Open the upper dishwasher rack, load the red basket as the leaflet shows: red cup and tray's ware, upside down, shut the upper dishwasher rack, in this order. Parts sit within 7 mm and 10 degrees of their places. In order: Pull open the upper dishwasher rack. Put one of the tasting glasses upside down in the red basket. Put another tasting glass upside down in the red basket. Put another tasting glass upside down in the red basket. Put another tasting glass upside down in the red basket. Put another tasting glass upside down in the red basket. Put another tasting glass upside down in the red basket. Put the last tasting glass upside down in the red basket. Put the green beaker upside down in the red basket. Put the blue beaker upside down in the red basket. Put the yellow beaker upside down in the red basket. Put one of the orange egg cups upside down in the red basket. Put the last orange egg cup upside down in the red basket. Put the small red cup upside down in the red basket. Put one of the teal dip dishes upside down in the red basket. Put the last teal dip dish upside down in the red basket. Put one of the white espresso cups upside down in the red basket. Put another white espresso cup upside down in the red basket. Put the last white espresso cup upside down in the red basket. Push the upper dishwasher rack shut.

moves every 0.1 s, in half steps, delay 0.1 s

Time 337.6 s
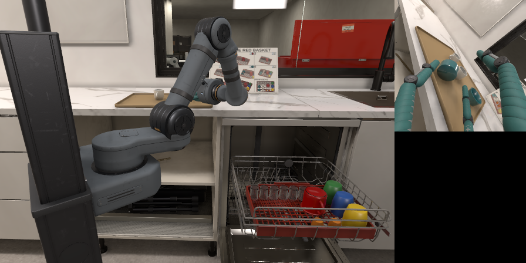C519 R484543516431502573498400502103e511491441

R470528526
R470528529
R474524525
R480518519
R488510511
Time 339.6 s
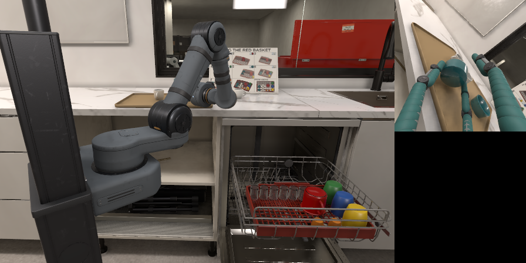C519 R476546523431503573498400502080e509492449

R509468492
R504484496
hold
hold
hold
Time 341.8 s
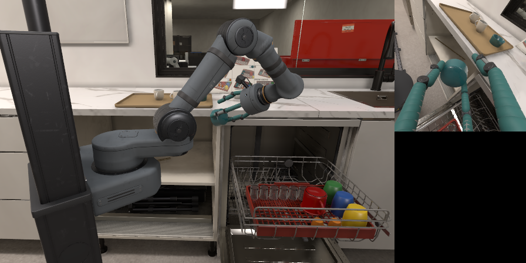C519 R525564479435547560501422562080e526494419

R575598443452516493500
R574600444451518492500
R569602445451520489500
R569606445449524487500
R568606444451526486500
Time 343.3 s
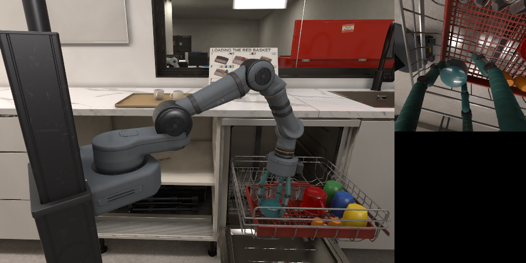C519 R571641437491599492559512580080e544520432

hold
hold
hold
hold
R499500501
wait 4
R500506500
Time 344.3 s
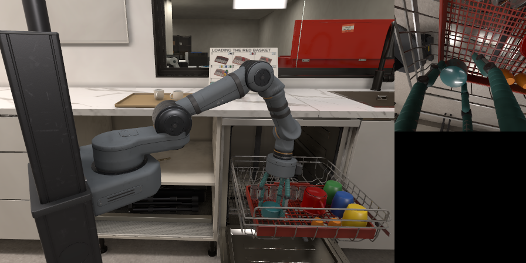C519 R571642436492599490561513578080e544521434

R499514501
R499524501499500499500
R500530500499498499500
R500534500
R500536500
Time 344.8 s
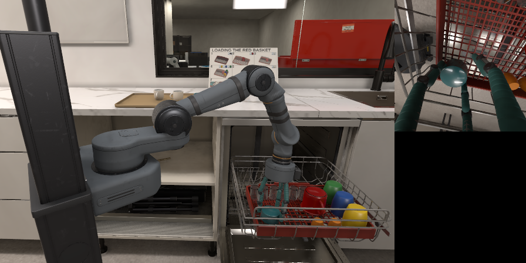C519 R571648436492599489560513579080e545524434

R500530500500500500500
R499522501
R501512501
R500508500
hold
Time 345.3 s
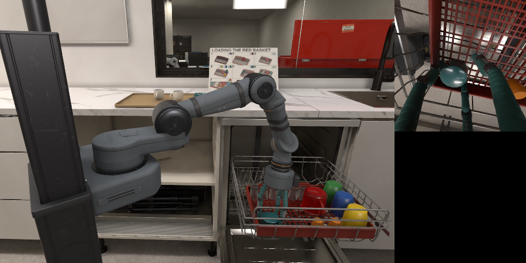C519 R571654436492599489560513579080e547530435

R500500500
hold
hold
R500500500500500500514
R500500500500500500509
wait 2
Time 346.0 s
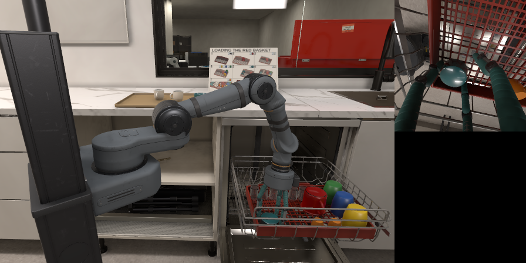C519 R571655436492599489560513579088e547531435

hold
hold
R500494500
R500488503
R498476504
R498464507
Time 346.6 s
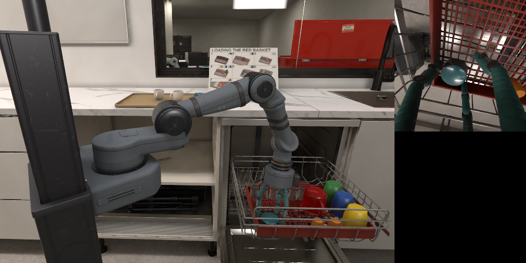C519 R571653437492599489560513579089e547530435

R494450511
R487438518500498503500
R477426528501496504500
R467418535503494506500
R461406540505492509500
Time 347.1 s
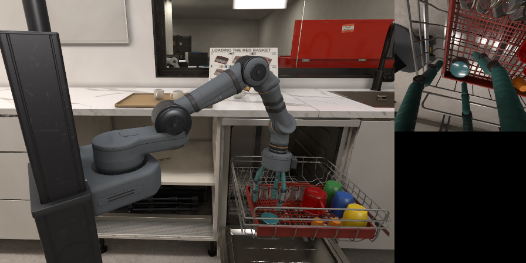C519 R567636442491599490559513580089e541517437

R456398544507490510500
R453392550510486510500
R451390552512484513500
R450390555512482516500
R455390557517480517504
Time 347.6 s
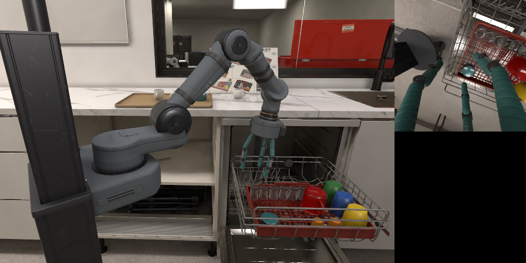C519 R555607455484599497547510588089e526499438

R453390561519476517500
R453392564522474520500
R452394568526472522500
R453396572531470521506
R453400578536466521500
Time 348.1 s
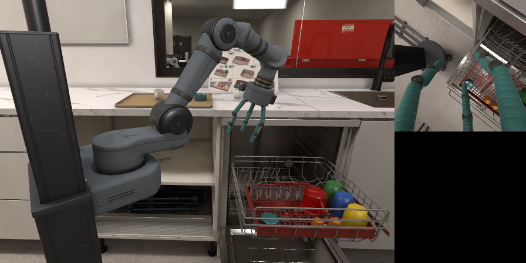C519 R542577472468594511524497597094e516491436

R453404584542464521500
R454410591546462520500
R455416598553462518510
R455426604558462517500
R456436611562464516500
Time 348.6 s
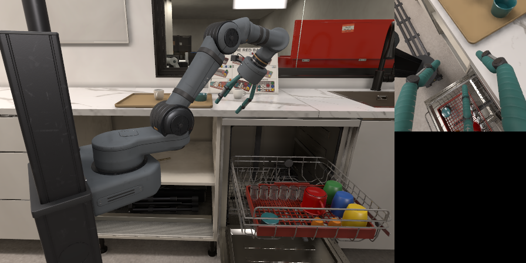C519 R529553496447578532493458591105e518494439

R457448618565468513500
R457458623566472509500
R460472626566476506500
R463484626562482504500
R467494617554488504500
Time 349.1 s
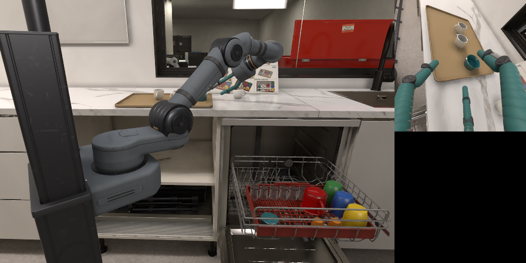C519 R516541528428548551477415548109e524504451

R473500600547492503500
R483504572534496501500
R493504545520500501500
R499502523
hold
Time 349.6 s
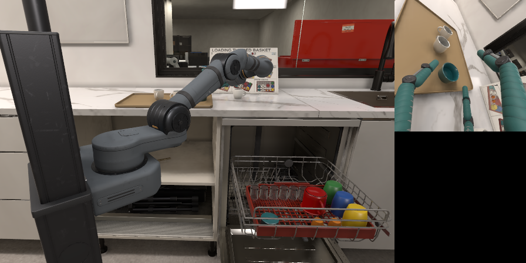C519 R510541548424530557476405519109e524516464

R501502501501502501500
hold
R501500501
hold
hold
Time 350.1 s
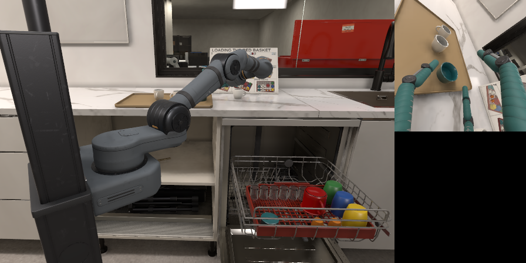C519 R510541548424529558477404518109e524516464

R497506503
R493512507501500499494
R484522512
R478530518499500499490
R475534521
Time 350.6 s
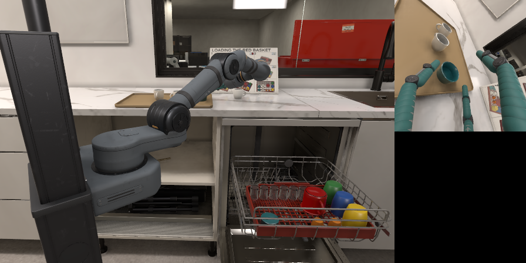C519 R508545550424529558477404518100e524516465

R473536521
R478532518
R483524514501502499500
R491514508
R496506504500500500460
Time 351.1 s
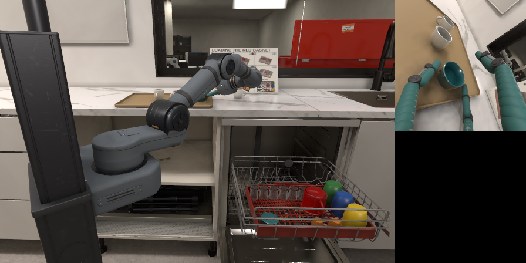C519 R502553555424529559476404518098e520516469

R497502503500500500460
R499502501500500500460
R497500500500500500460
R500500500500500500460
R500500500500500500460
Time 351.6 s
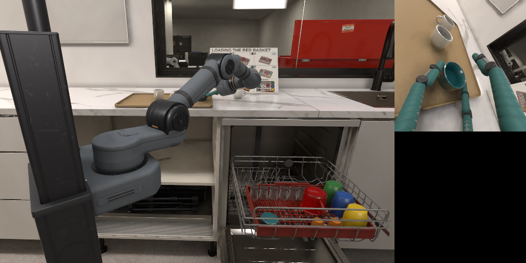C519 R502554555424529559476404518082e520516469

R500500500500500500460
R500500500500500500460
hold
hold
R499492499
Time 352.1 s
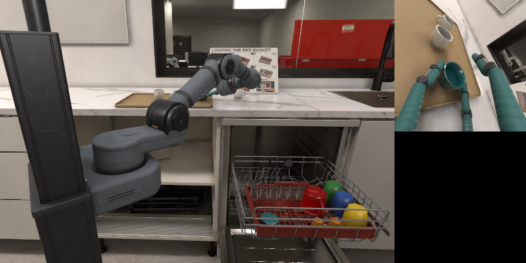C519 R502554555424529558476404518081e520516469

R497480497
R493464493
R488452490
R486456488
R490468490
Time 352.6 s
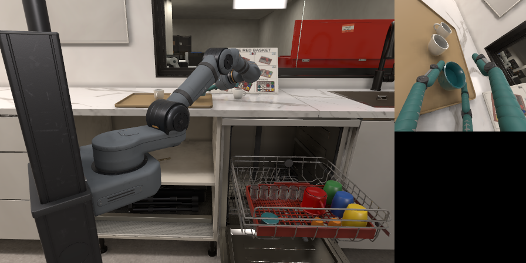C519 R500545554425530559476404518081e518512467

R496484496
hold
R500500500
hold
hold
hold
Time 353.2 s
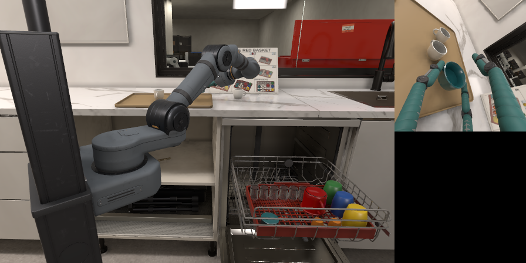C519 R499542553424529558477404518081e517509466

hold
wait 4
R497498489496500493500
R495498474490500487500
R487494454484500477500
R482494437475498465500
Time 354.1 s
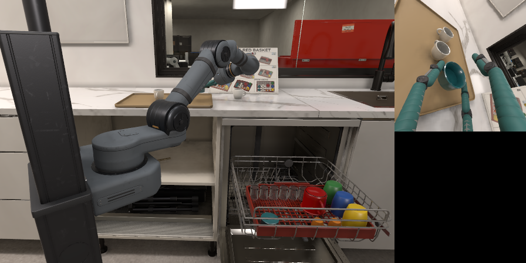C519 R498542549427537557470407522081e515505463

R472494427470496454500
R467494427465496448500
R462498434460496447500
R460502447459494445500
R461508462460494447500
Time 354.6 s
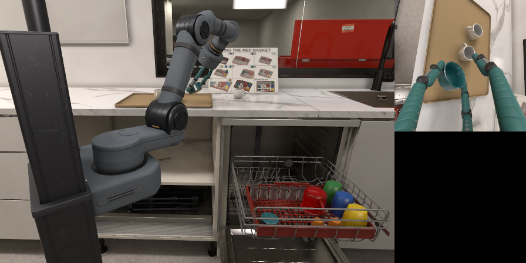C519 R491541531453579539434439545081e496488452

R464514476460496447500
R468522489459496448500
R472528499460496449500
R479536509464496454500
R485542514470496460500
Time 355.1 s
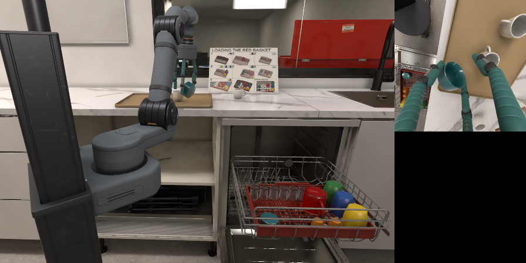C519 R482546526497600505416494554081e476487464

R493544513477498470500
R497542508484498480500
R498532504
R499522501
R500512500500500500500
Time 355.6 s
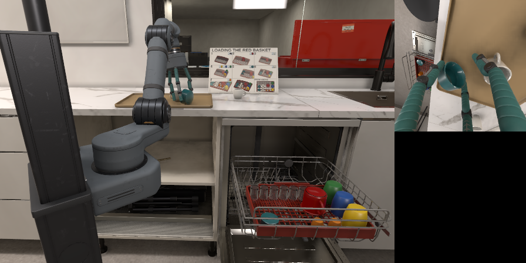C519 R481556528517598490416520551081e466492477

R500508500500500500514
R499504501500500500512
hold
hold
hold
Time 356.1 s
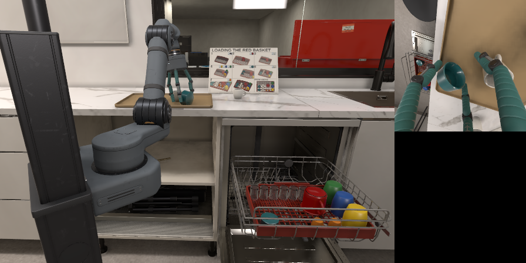C519 R481558529517598490416520551093e466492477

hold
R500494500
R501488499
R502478496503500506500
R506468492507500510500
R513460488514500520500
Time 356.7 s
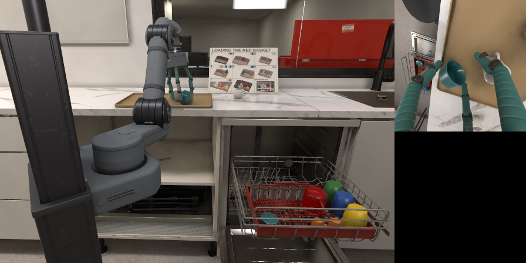C519 R481554528514599491416517551093e466492477

R516462482519500534500
R520470481526498545500
R522478482530498552506
R519484485532500557500
R517488489534500559500
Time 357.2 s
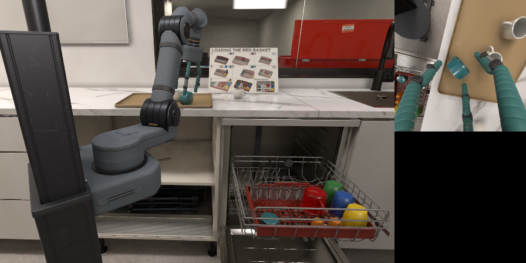C519 R486546524478597512417474549096e481487462

R519492491537500559500
R521494491537502559507
R524494491538502560500
R524494491537500562500
R529494489535500560500
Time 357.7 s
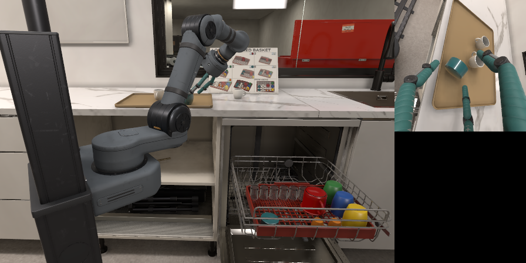C519 R491544521432562539447422532106e501488447

R531494489535502557500
R530492488531502553500
R527494488527500546500
R523496492520500533500
R514496495512500519500
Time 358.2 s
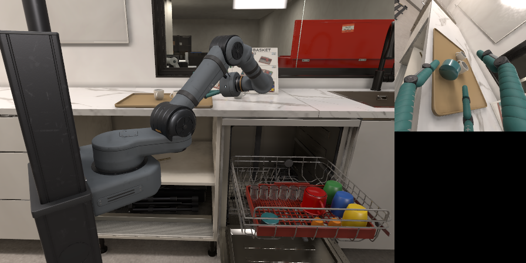C519 R499542518414510550491401505106e523502447

R506498497505500509500
hold
hold
hold
R494504503
R489508505500502500495
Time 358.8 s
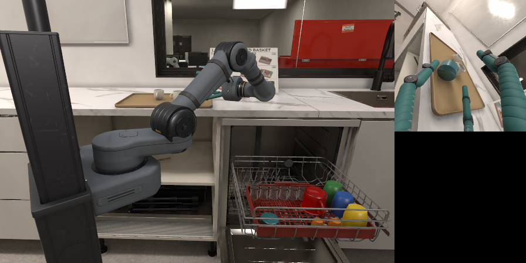C519 R500542517414503551498400501106e527507447

R477516511500504500500
R469522513500506500491
R463526519499506499500
R463526519499504499500
R470524518
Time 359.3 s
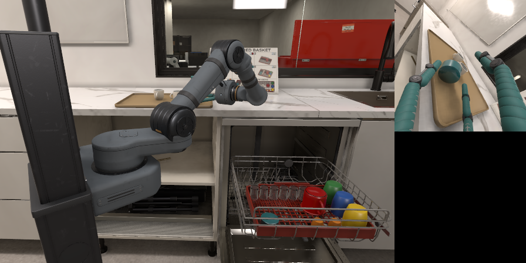C519 R493547520416503554498400502096e524505450

R477520514500502500500
R486512508
R493504504499500499460
R497502503499500499460
R499502501500500500460
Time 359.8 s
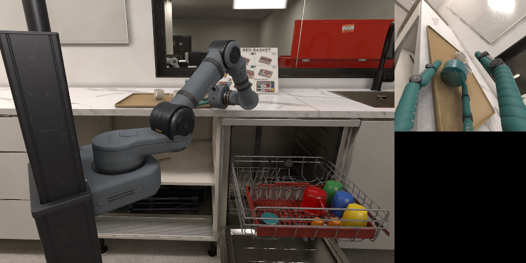C519 R488551523417503555498400502095e521506453

R500500500500500500460
R500500500500500500460
R500500500500500500460
R500500500500500500460
hold
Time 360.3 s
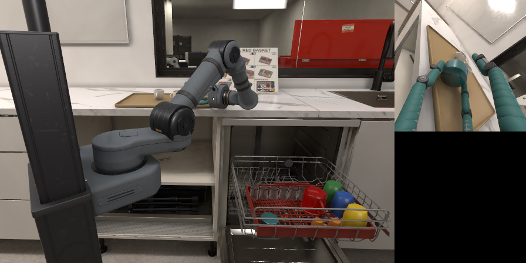C519 R488551524417503555497400502080e521506453

hold
R501490499
R503480497
R506464492
R510452488
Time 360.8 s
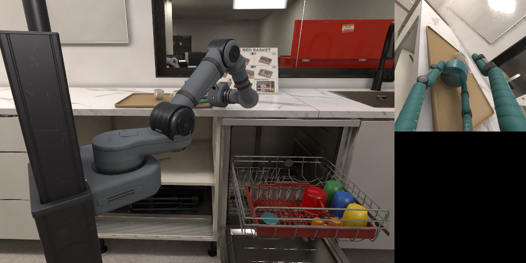C519 R488549523417503555497400502080e521505452

R510456488
R509470492
R506484497
hold
hold
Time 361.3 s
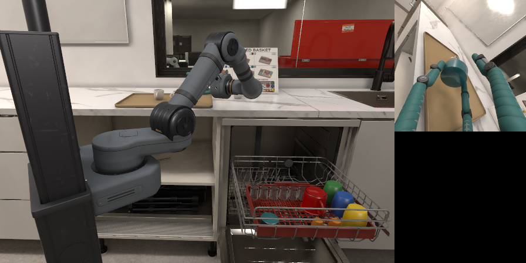C519 R490540521417504555497400502080e519500448

R499500499
hold
hold
hold
R503496489
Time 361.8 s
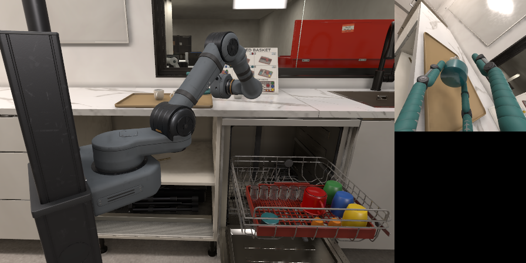C519 R490540521417503555497400502080e519500448

R509490472494500500500
R523488448487500498500
R536494427479500498500
R550512414466500496500
R563532410456500495500
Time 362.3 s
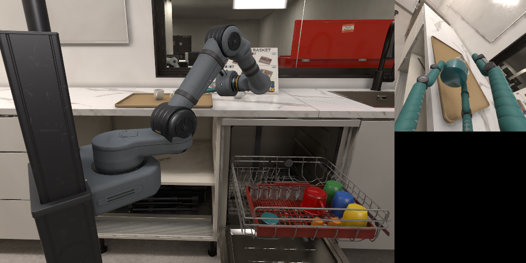C519 R496539508417512555496401515080e519496439

R570554417451502494500
R575572426446506493500
R578586434444508490500
R579592438442512489500
R578596445444516487500
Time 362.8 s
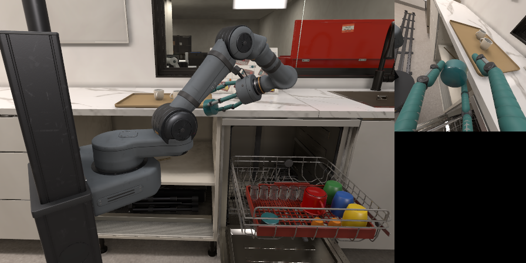C519 R516556487422542546492420559080e526497429

R576598450445518486500
R576602452445522483500
R578604457447524482500
R576606458448528480500
R576608461450530479500
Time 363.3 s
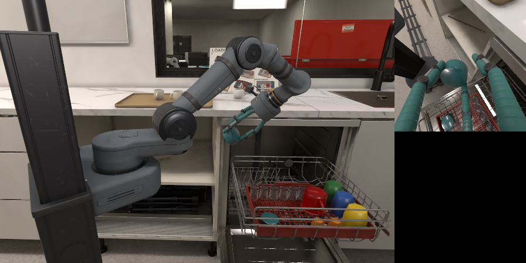C519 R537583474437571531499460592080e534504430

R575608462453532476500
R573608464455532473500
R572608465457534472500
R572610468458536471500
R570612469460538466500
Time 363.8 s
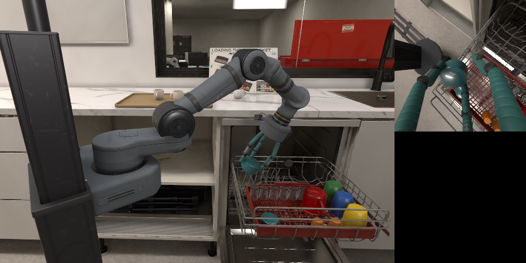C519 R556612464461591512525499597080e539512435

R566610471464538465500
R553600477470536465500
R542586480474532470500
R527560488481522477500
R514536495489512486500
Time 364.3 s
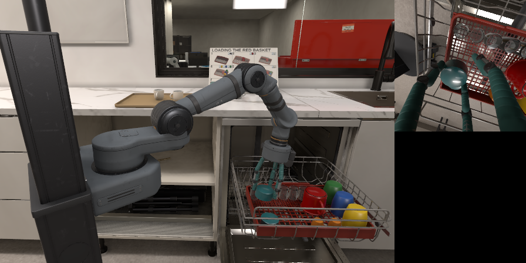C519 R570639457487599492557514581080e542523443

R504516499495506491500
R503506500
R501500501
hold
hold
hold
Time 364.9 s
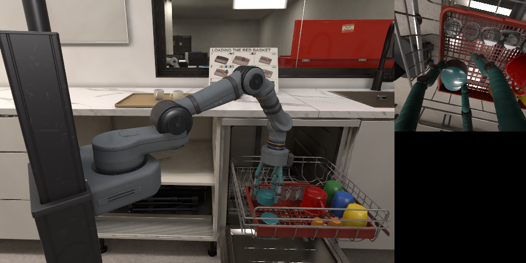C519 R572642457492599489561513578080e541525446

R500500500
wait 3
R500506500
R500514500501500499500
R500524500
R499530499501500499500
R500536500
